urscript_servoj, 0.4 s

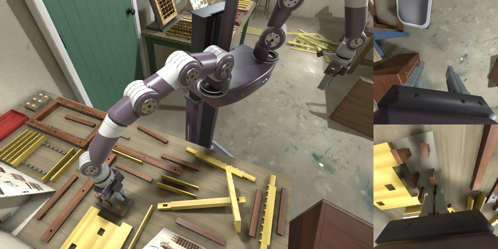R joints 93 78 15 42 16 54 -130, 84 -693 69, 23 11 -97, -44 90 0, 7. L joints 28 6 34 111 0 29 -28, 332 331 275, 0 0 -100, 1 100 0, 54. Torso joints 836. Base. Camera 471 -698 845, -49 44 -75, 65 76 2
servoj([1.6246, 1.3548, 0.2661, 0.7281, 0.2836, 0.9409, -2.2676]) # right
rq_move(237) # right
servoj([0.4860, 0.0983, 0.6019, 1.9306, 0.0037, 0.5076, -0.4948]) # left
rq_move(108) # left
set_torso([0.836])
set_base([0.000, 0.000, 0.0000])

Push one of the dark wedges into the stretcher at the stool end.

servoj([1.6269, 1.2490, 0.2897, 0.7975, 0.2807, 0.9537, -2.2652]) # right
rq_move(254) # right
